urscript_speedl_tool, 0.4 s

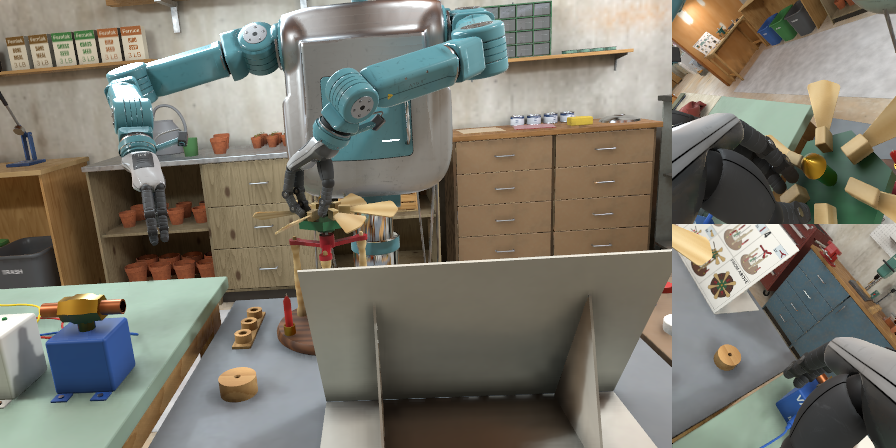R -333 227 961, 1 100 0, 32 0 -95, 96, tips 15 -12 123, 21 106 124, 4 106 125. L -59 218 984, 0 100 0, 86 0 -51, 21, tips 15 -29 124, 21 -64 125, 4 -65 126. Base. Camera 469, -2 25 97, 100 8 0

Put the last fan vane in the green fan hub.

speedl(in_tool([0.000, 0.000, 0.000, 0.00, 0.00, 0.00]), a=5) # right
rq_move(0) # right
set_thumb([0.000, 0.000, 0.000]) # right
set_index([0.000, 0.000, 0.000]) # right
set_middle([0.000, 0.000, 0.000]) # right
speedl(in_tool([0.026, 0.031, -0.136, 0.00, 0.00, 0.00]), a=5) # left
rq_move(168) # left
set_thumb([0.000, 0.020, 0.000]) # left
set_index([0.000, -0.020, 0.000]) # left
set_middle([0.000, -0.017, 0.000]) # left
set_base([0.000, 0.000, 0.000])
